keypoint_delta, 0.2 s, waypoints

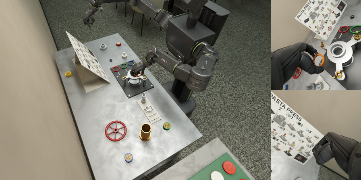R -326 604 1026, 0 100 0, -92 0 -38, 0, tips 18 37 68, 14 41 105, 5 36 62, -8 34 56, -19 32 50. L 16 745 692, 1 100 0, 100 -1 7, 40, tips 14 -13 104, 20 -65 105, 5 -65 105, -8 -34 49, -18 -34 44. Base. Camera 916, 0 80 60, 100 0 0

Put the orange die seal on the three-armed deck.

R500500500500499500500499500t500500499i500500500m501500500r500500500l500500500 L478507549485500497514500506t501493499i499505499m500503499r499499499l500500500 B500500500
